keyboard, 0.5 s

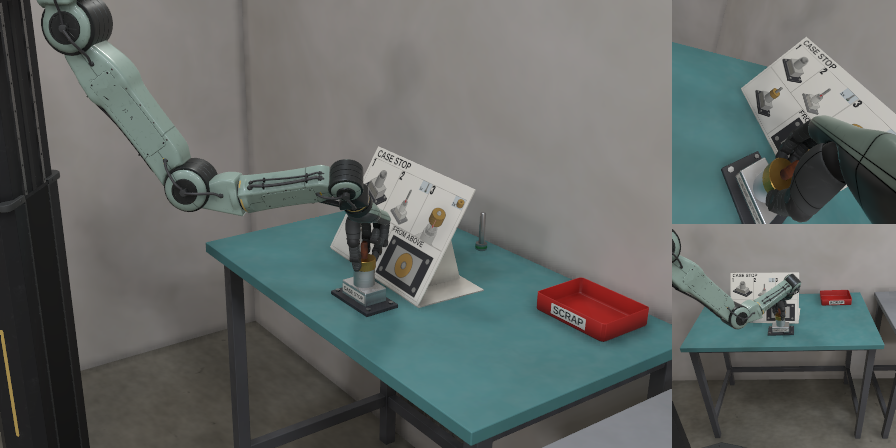R 60 798 1887, 0 100 0, 47 0 88, 44, tips 20 23 149, 32 85 150, 8 87 150, -13 51 67. Base. Camera 907, 0 35 94, 100 1 0

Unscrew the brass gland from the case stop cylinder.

> a1 w1 z5 thumb -1 -34 8 index 3 20 4 middle 0 17 5
